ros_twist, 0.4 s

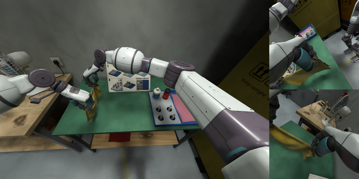R 690 281 208, 1 1 -100, -3 100 1, 0, tips 26 57 151, 33 77 153, 9 64 155. L 479 270 206, 0 0 -100, -3 100 0, 0, tips 24 -44 151, 32 -66 152, 8 -57 152. Base. Head -3 46. Camera 163 -4 680, 70 -3 -72, -5 -100 0

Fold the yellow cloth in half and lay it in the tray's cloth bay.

right_twist: {linear: {x: -0.001, y: -0.220, z: 0.061}, angular: {x: -0.01, y: 0.00, z: -0.02}}
right_gripper: {position: 0.000}
right_thumb: {thumb_x: 0.000, thumb_y: 0.000, thumb_z: 0.000}
right_index: {index_x: 0.000, index_y: 0.000, index_z: 0.000}
right_middle: {middle_x: 0.000, middle_y: 0.000, middle_z: 0.000}
left_twist: {linear: {x: 0.001, y: -0.217, z: 0.058}, angular: {x: 0.01, y: 0.00, z: -0.02}}
left_gripper: {position: 0.000}
left_thumb: {thumb_x: 0.000, thumb_y: 0.000, thumb_z: 0.000}
left_index: {index_x: 0.000, index_y: 0.000, index_z: 0.000}
left_middle: {middle_x: 0.000, middle_y: 0.000, middle_z: 0.000}
cmd_vel: {linear: {x: 0.000, y: 0.000}, angular: {z: 0.000}}
head: {pan: 0.00, tilt: 0.00}
